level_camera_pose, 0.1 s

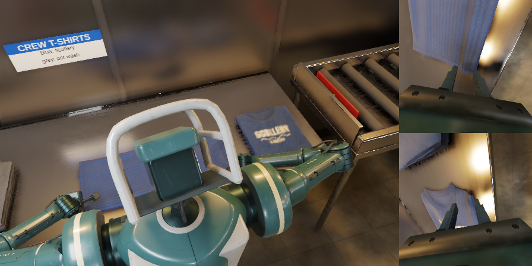R 108 1052 771, -12 87 47, 22 49 -85, 38. L -493 1053 613, -12 87 47, 22 49 -84, 38. Base. Camera 1925, -3 72 69, 100 4 0
R527763443488587547522549415038 L377763403488587547522549416038 B500500500

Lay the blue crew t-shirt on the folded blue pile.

R527759441488587547523549416042 L377759402488587547522549415042
